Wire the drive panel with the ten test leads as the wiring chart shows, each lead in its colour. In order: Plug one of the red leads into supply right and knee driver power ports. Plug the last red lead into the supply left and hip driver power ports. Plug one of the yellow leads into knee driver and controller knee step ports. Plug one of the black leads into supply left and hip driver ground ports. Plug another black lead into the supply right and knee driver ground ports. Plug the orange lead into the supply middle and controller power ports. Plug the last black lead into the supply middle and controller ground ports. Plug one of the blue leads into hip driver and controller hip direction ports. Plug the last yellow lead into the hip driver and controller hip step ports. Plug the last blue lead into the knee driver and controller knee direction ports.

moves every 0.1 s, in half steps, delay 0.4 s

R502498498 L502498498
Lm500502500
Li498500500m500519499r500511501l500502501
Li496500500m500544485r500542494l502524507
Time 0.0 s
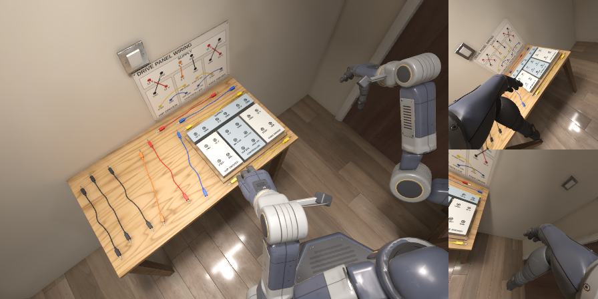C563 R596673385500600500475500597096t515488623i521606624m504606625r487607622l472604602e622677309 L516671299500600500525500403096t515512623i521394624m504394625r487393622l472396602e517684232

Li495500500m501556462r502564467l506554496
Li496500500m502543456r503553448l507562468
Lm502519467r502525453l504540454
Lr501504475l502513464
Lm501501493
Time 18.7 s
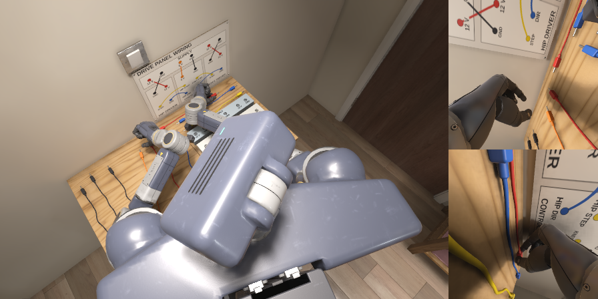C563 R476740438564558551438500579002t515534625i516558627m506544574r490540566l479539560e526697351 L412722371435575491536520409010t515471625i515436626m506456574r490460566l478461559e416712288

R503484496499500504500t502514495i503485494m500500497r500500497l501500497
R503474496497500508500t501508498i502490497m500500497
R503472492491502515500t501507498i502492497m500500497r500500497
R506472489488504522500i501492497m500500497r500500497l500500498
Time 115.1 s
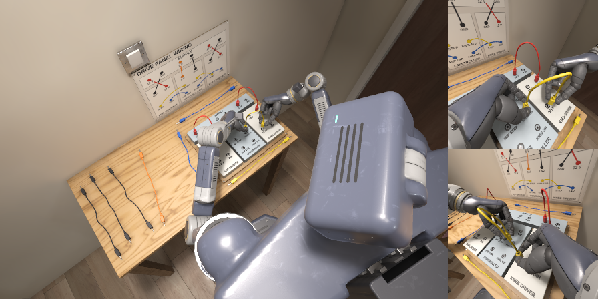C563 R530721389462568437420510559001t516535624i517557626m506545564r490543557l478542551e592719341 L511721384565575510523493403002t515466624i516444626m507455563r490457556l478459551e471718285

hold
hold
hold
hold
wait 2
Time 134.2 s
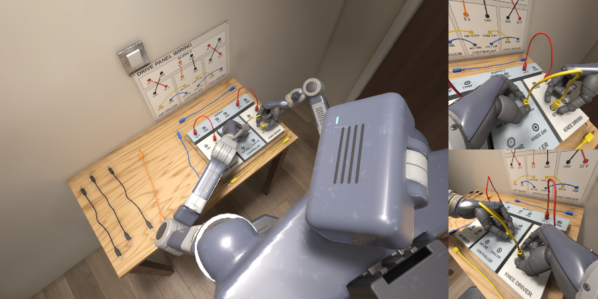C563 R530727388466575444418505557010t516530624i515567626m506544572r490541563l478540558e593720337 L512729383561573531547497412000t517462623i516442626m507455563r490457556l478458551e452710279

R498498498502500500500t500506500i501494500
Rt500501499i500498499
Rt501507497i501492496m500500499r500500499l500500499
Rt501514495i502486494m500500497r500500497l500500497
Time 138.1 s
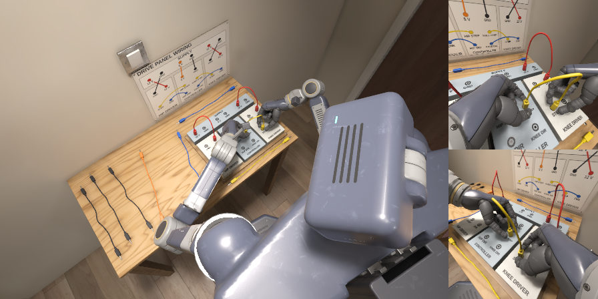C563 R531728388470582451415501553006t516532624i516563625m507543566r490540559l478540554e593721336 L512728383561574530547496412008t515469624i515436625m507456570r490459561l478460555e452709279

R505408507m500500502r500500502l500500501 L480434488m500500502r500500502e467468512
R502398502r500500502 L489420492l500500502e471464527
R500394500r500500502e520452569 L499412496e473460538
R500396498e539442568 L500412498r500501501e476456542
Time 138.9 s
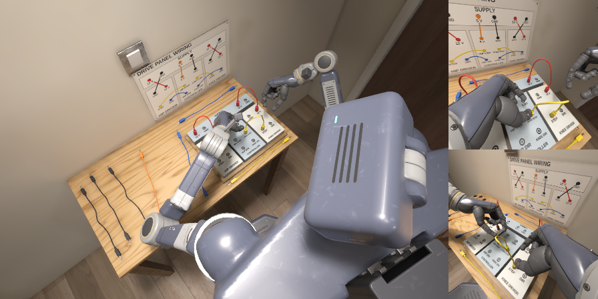C563 R534701393470582451415501553010t515529624i515565625m507543574r490540565l479539559e596710356 L505710380561574530548496412010t515471624i516435626m506456574r490459565l479461559e443700283

hold
hold
hold
hold
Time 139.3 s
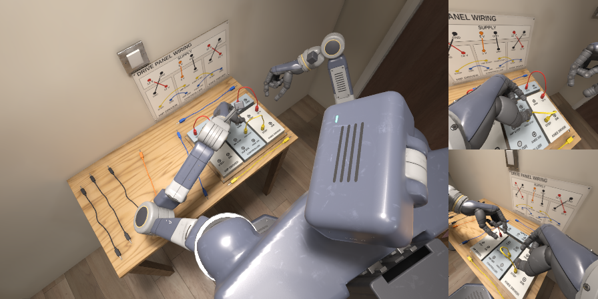C563 R534685393470582451415501553010t515529624i515565625m507543574r490540566l479539559e603701365 L505696380561574530548496412010t515471624i516435626m506456574r490460566l478461560e440694288

L500502498
hold
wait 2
B500500502
B500501509
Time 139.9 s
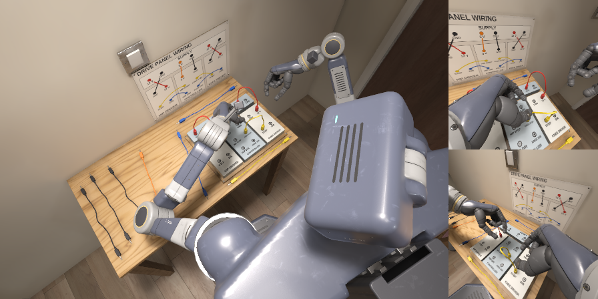C563 R534685393470582451415501553010t515529624i515565625m507543574r490540566l479539559e603701365 L505696380561574530547496412010t515471624i516435626m506456574r490460566l478461560e440694288

B501503520
B501504531
B501505540
B501507549
B501508557
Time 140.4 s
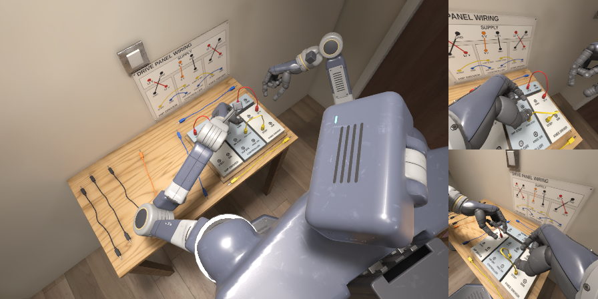C563 R533685393471582451415501552010t515529624i515565625m507543574r490540566l479539559e602701365 L504696379560574530548496413010t515471624i516435626m506456574r490460566l478461560e440694287

B501508563
B501509569
B501510574
B502510577
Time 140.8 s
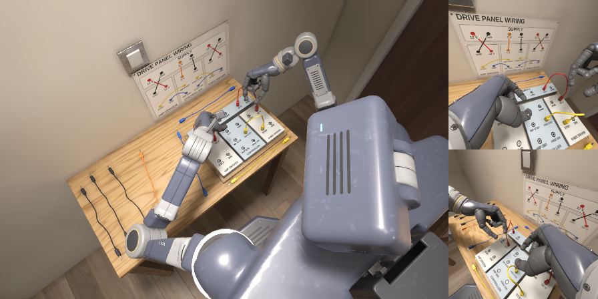C563 R513685388478582447408501540010t515529624i515565625m507543574r490540566l479539559e588701370 L486696371556574538560496420010t515471624i516435626m506456574r490460566l478461560e437694273

B502510578
B501511578
B501511577
B501510575
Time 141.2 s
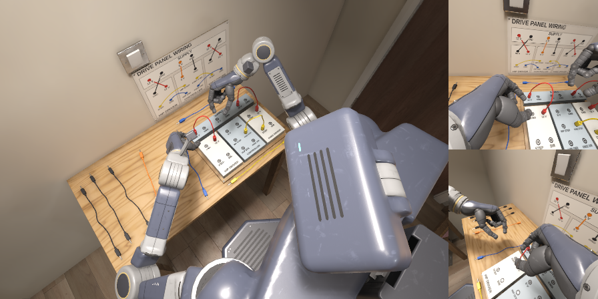C563 R485685376490582444402501519010t515529624i515565625m507543574r490540566l479539559e562701373 L462696353546574549576496435010t515471624i516435626m506456574r490460566l478461560e435694248

B501509570
B501508565
B502508558
B502507550
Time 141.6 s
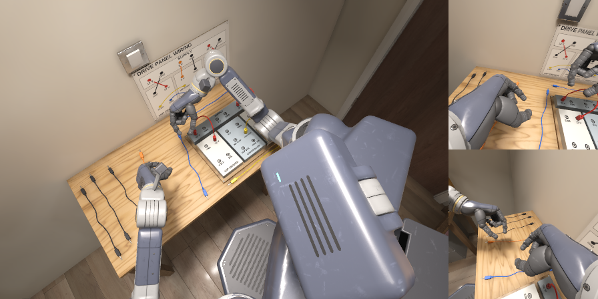C563 R457685355504582443400501495010t515529624i515565625m507543574r490540566l479539559e533701371 L441696327533574559589496455010t515471624i516435626m506456574r490460566l478461560e439694219

B501505541
B500504532
B500503522
R504498501 B500502512
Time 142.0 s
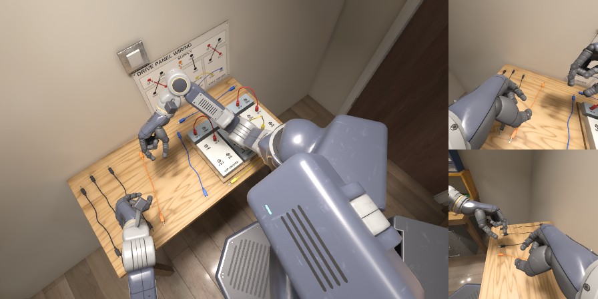C563 R440685336513582444402501478010t515529624i515565625m507543574r490540566l479539559e509701364 L429696306522574564596496471010t515471624i516435626m506456574r490460566l478461560e448694196

hold
hold
hold
hold
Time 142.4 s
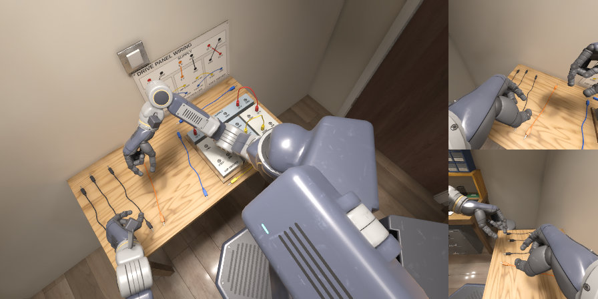C563 R432685323519582446405501468010t515529624i515565625m507543574r490540566l479539559e498701359 L424696292515574566598496481010t515471624i516435626m506456574r490460566l478461560e454694185

hold
R494504499504500503500
R486510501509498506500
R473518503519496509500
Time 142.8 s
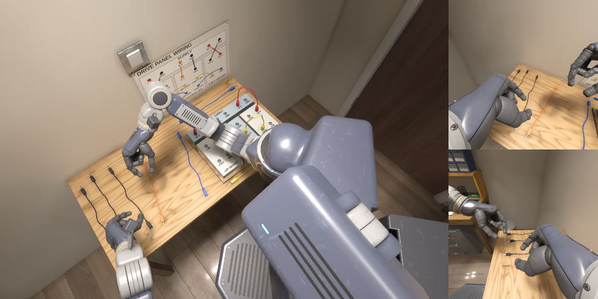C563 R432685323519582446405501467010t515529624i515565625m507543574r490540566l479539559e497701358 L424696292515574566598496482010t515471624i516435626m506456574r490460566l478461560e454694184

R461526503524494512500
R452530506527494517500
R450534505531494518500
R448536505533494518500
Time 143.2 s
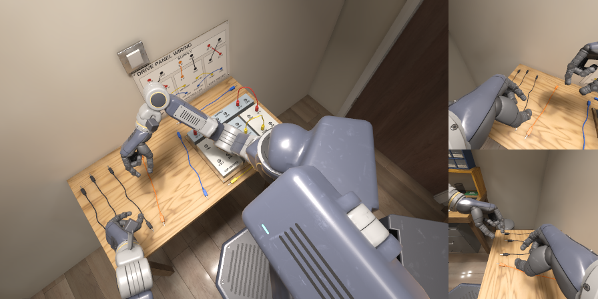C563 R429687324517585450406500467010t515529624i515565625m507543574r490540566l479539559e497701358 L424696292515574566598496482010t515471624i516435626m506456574r490460566l478461560e454694184

R448534505533494520500
R448534507531494520500 L498504500496500501500
R448536507531494518500 L494510501491500503500
R448538505533494518500 L486520501483502505500
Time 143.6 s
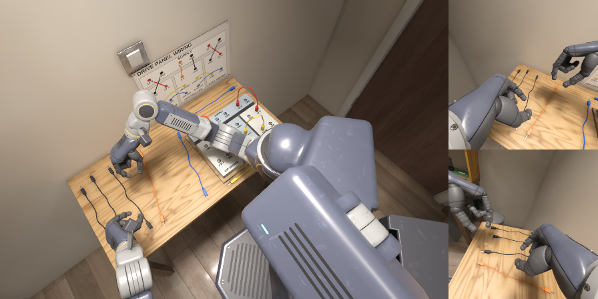C563 R420693326510594468407497462010t515529624i515565625m507543574r490540566l479539559e494699358 L424696292515574566598496482010t515471624i516435626m506456574r490460566l478461560e454694184

R448538507533494520500 L477528502475502506500
R448538505531494520500e495500495 L471534503470502507500
R448538505531494520500 L469538505466502508500
R448538507531494520500 L469540505464502510500
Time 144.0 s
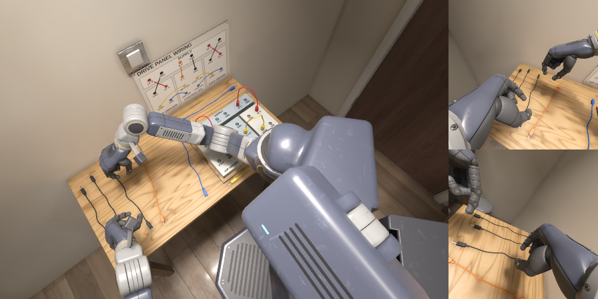C563 R405703328496600495411495456010t515529624i515565625m507543574r490540566l479539559e491698357 L423698292514577562598496482010t515471624i516435626m506456574r490460566l478461560e453693185

R448540507531494520500 L469542505466502510500e469462539
R450540507533494518500 L469542505466502510500
R450540505533494518500 L467540504466500510500
R448540505531494520500 L471538505468500509500
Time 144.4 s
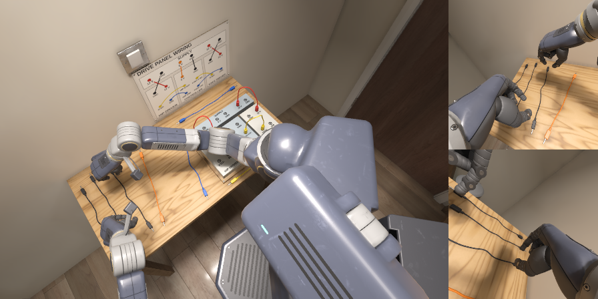C563 R393711331482597518414493450010t515529624i515565625m507543574r490540566l479539559e489698356 L416707292511590542598497481010t515471624i516435626m506456574r490460566l478461560e447687190

R448540505531494520500 L475536504470502507500
R448540507531494520500 L482524501479502506500
R450542507531494520500 L490514500487500504500
R452540506529494517500 L496506499493500503500
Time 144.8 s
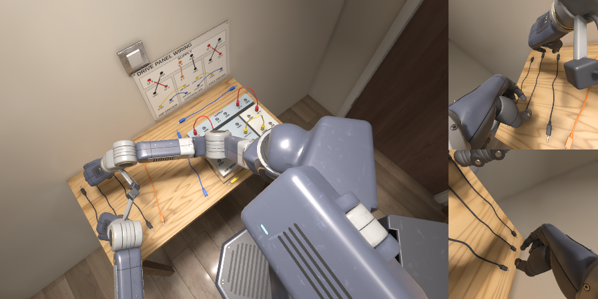C563 R380720333468586540417495444010t515529624i515565625m507543574r490540566l479539559e487699353 L408717293505599517598499480010t515471624i516435626m506456574r490460566l478461560e441680199

R459536505526494515500
R469524505520496514500
R481514503513498508500
R494506501505498505500
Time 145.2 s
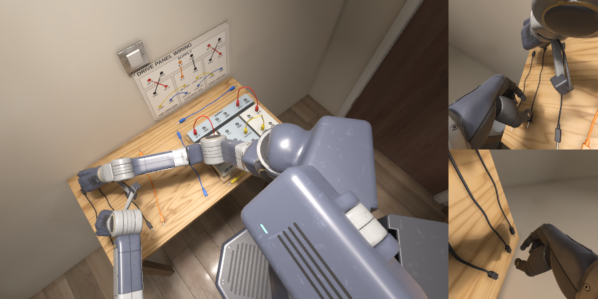C563 R368729336455569557420498440010t515529624i515565625m507543574r490540566l479539559e485700348 L404722293502600502598499480010t515471624i516435626m506456574r490460566l478461560e439677207

hold
hold
hold
R502508500
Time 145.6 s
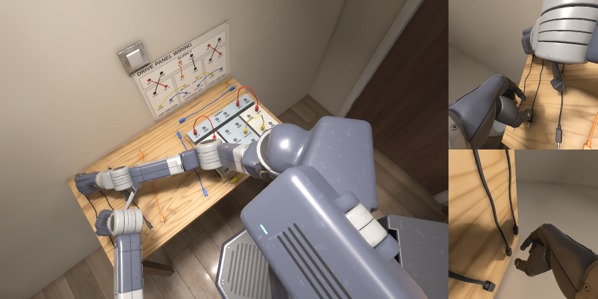C563 R361733337449558564422501437010t515529624i515565625m507543574r490540566l479539559e482700344 L404722293501600502598499479010t515471624i516435626m506456574r490460566l478461560e439677207

R502516500498502498500
R500524498
R500526500498502498500t500504500i500497500
R502524498t500505500i501496500
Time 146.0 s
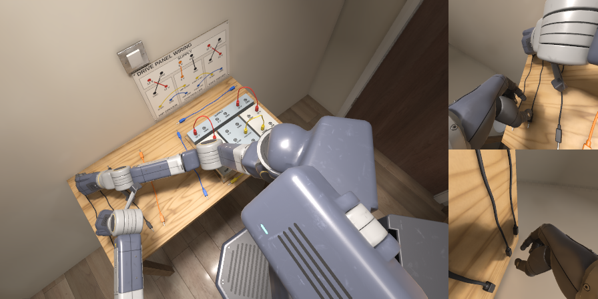C563 R361733337448557564422500437010t515529624i515565625m507543574r490540566l479539559e482700344 L404722293501600502598499479010t515471624i516435626m506456574r490460566l478461560e439677207

R502518498
Rt500505500i501496500
R504504501500502500500t500504500i500496500
Rt500505500
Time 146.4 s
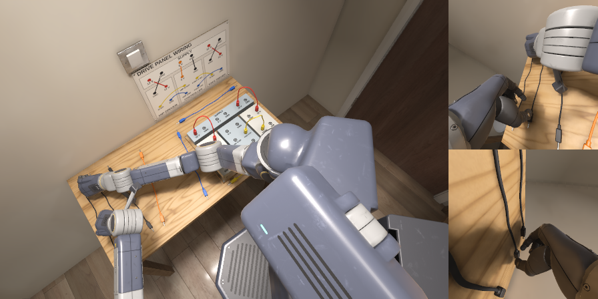C563 R361739337450559564422501438008t515531624i515564625m507543574r490540566l479539559e481701342 L404722293501600502598499479010t515471624i516435626m506456574r490460566l478461560e439677207

Rt500503500i500495500
Rt501504499i501495499
Rt502511496i502489496m500500497r500500498l500500498
R504498503t502517493i503483493r500500497l501500497
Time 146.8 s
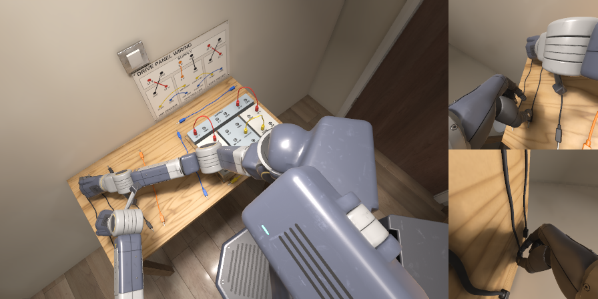C563 R361740337450558564421500438002t515535625i515561626m507543574r490540566l479539559e481701341 L404722292501600502598499479010t515471624i516435626m506456574r490460566l478461560e439677207

R505492505m500500497
R509480508495504495500t501516494i503482493m500500497r500500497l501501497
R516470511487508492500t501511497i502488496m500500497r500500497e497484518
R524470514482514489500t500507498i501492497m500500497l500500498e498484520 L502498498498500502500
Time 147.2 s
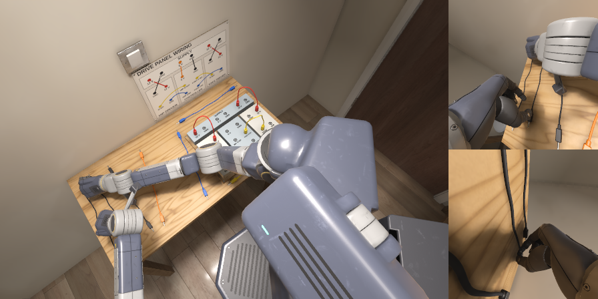C563 R361740337450558564421500438000t515537625i515560626m507543574r490540566l479539559e481701341 L404722292501600502598499479010t515471624i516435626m506456574r490460566l478461560e439677207

R531476518476516486500t501507498i501492498m500500497r500500497l500500498 L502502500494500501500
R535480518473518483500m500500497l500500498 L502506502483500503500
R535478520473518483500t501510497i501490497m500500497r500501497l500501498 L504510503475502506500
R535478518472518485500t501511496i502488496m500500497l500501498 L503512505470502509500e495476552
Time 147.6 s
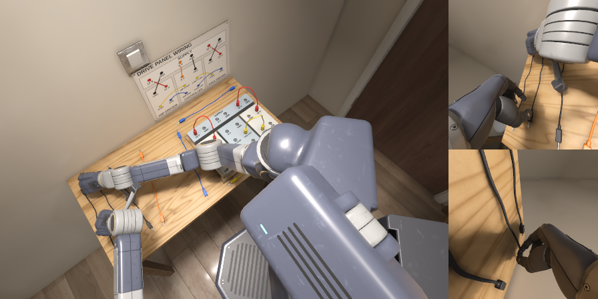C563 R364736339456565562419500442000t515537624i516559625m507544569r490540561l479540555e482700344 L404722293501600501598499479010t515471624i516435626m506456574r490460566l478461560e439677207

R537482519472518487500t501513495i502486495m500500497 L503512505468502509500
R538484517472520487500t501508498i501492498m500501498r499501499 L503512505466502508500
R538484515470520487500i501492497l500501499 L503512505466502510500
R538486515470518488500r499501499 L503512505466502510500
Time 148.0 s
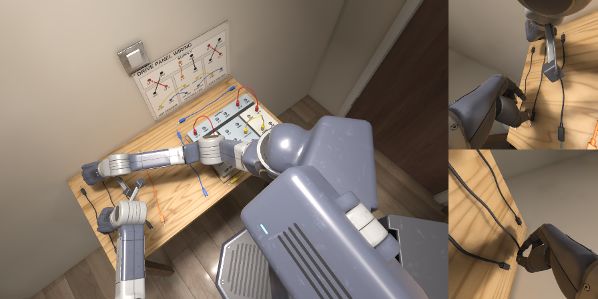C563 R371733343472581552412499453000t515537624i516559626m507544566r491540558l479540553e483699348 L404724293498599487598499478010t515471624i516435626m506456574r490460566l478461560e438675213

R540490515469518490500r500502499 L503514505466502508500
R540490513469518490500 L504514503466502508500
R541492511471518493500i501492498r500501500 L504514503468502509500
R541492509471518493500 L504510501477502506500
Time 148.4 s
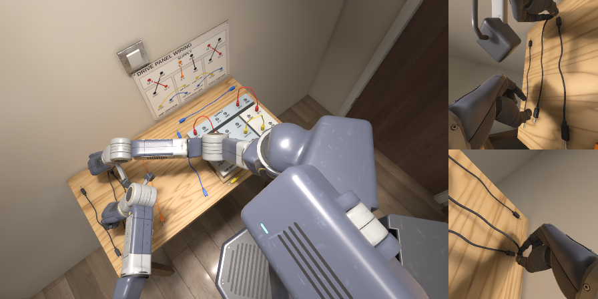C563 R380730346487593535406499467000t515537625i516559626m507545563r490541557l478541551e485699350 L404727293491592462597500477010t515471624i516435626m506456574r490460566l478461560e439671226

R541494507469518492500 L502504498485500503500
R542494505468520494500t502509497i502491497 L500502498493500503500
R544494504468520496500t501508497
R542494503468518498500i501492497
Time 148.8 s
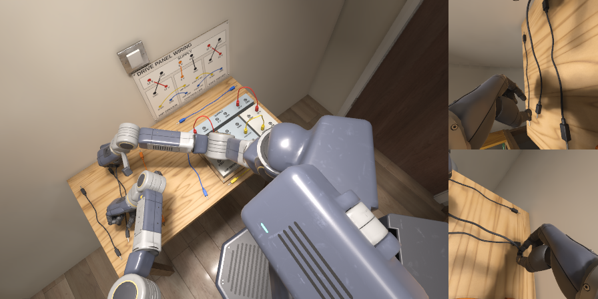C563 R388729348495598517402499478000t515537625i516559625m507545563r490543556l478542551e489701352 L404729293486581443597500476010t515471624i516435626m506456574r490460566l478461560e443670239

R542498503470518499500
R544502502470518499500 L502498498
R545504500467518500500e538526491
R545508498467518502500 Le499494504
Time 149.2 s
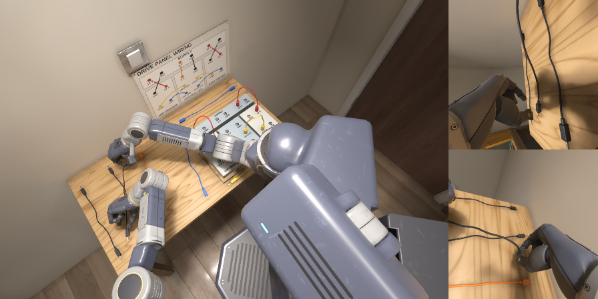C563 R398728349499599490400499495000t515537624i516559626m507545563r490543556l478542551e495705352 L404730293484576437597500476010t515471624i516435626m506456574r490460566l478461560e445671243

R543510496469518503500
R542510493471516503500
R540510493473516503500
R532508493479512504500
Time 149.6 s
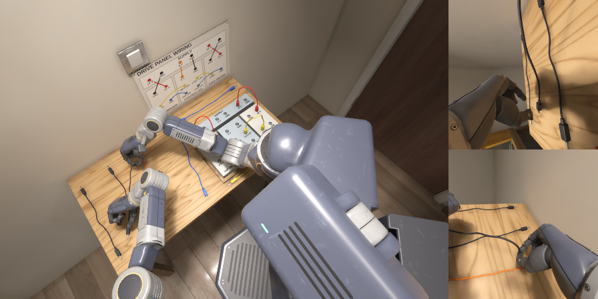C563 R407728349496594466400499509000t515537624i516559625m507545563r490543556l478542551e503711349 L404730293484576437597500476010t515471624i516435626m506456574r490460566l478461560e444671243

R521504496485508503500
R511502498
R504500499498500500500
hold
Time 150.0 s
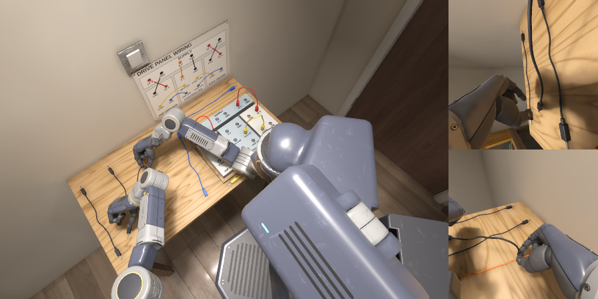C563 R416730347488584448402500522000t515537624i516559625m507545563r490543556l478542551e513717342 L404730293484576437597500476010t515471624i516435626m506456574r490460566l478461560e444670243

hold
hold
R501498496
R501498494
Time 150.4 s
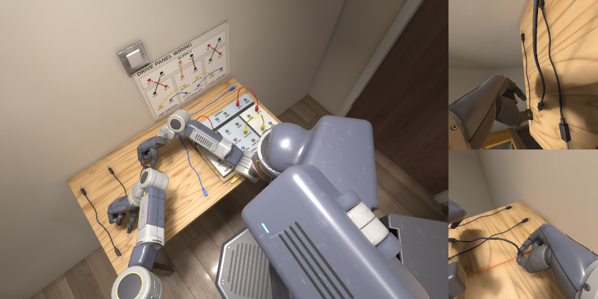C563 R418731347486582444403500524000t514537624i516559625m507545563r490543556l478542551e515719340 L404730293484576437597500476010t515471624i516435626m506456574r490460566l478461560e444670243

R501498494t502508498 L501498496
hold
hold
hold
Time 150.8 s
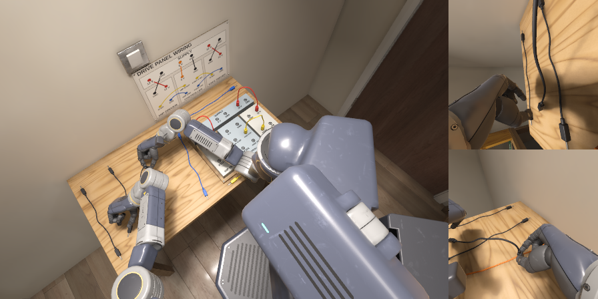C563 R418731347486582444403500524000t514537624i516559625m507545563r490543556l478542551e515719340 L404730293484576437597500476010t515471624i516435626m506456574r490460566l478461560e444670243

R500498498
hold
hold
hold
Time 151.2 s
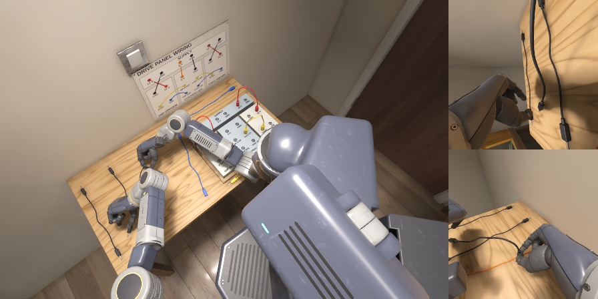C563 R418731347486582444403500524000t515536624i516559625m507545563r490543556l478542551e515719340 L404730293484576437597500476010t515471624i516435626m506456574r490460566l478461560e444670243

hold
hold
hold
hold
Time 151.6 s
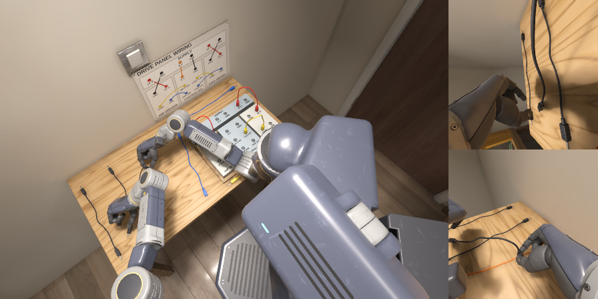C563 R417731347486582444403500524000t515536624i516559625m507545563r490543556l478542551e515719340 L404730293484576437597500476010t515471624i516435626m506456574r490460566l478461560e444670243

hold
hold
hold
hold
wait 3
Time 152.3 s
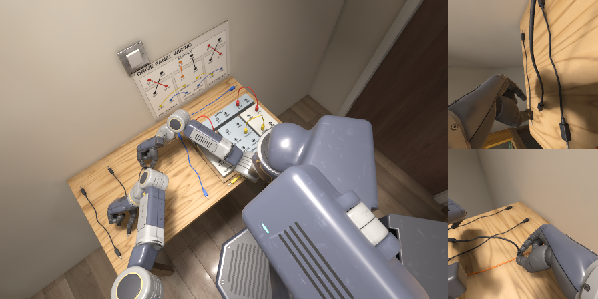C563 R417731347486582444403500524000t515536625i516559625m507545563r490543556l478542551e515719340 L404730293484576437597500476010t515471624i516435626m506456574r490460566l478461560e444670243

hold
hold
hold
hold
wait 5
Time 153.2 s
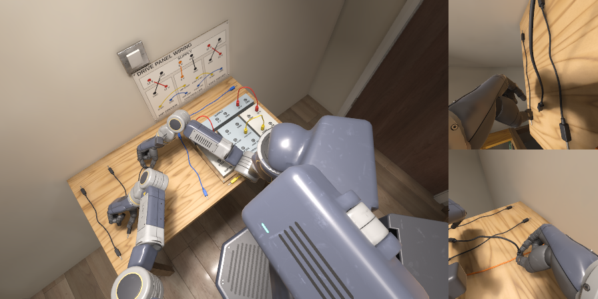C563 R417731347486582444403500524001t515536625i516559625m507545563r490543556l478542551e515719340 L404730293484576437597500476010t515471624i516435626m506456574r490460566l478461560e444670243

hold
hold
hold
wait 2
L505502495500498500500
